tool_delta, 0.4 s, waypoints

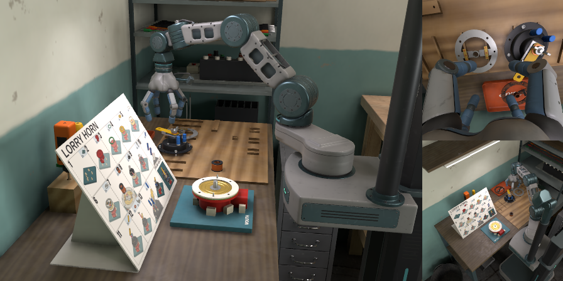R -159 480 1489, 0 100 0, -85 0 -53, 97, tips 0 -57 157, 57 0 157, 0 59 158, -57 0 157. Base. Camera 582, 1 36 93, 100 -2 0

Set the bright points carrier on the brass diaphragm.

R500488504500500498486t500506500i492500500m500492500r508500500 B500500500
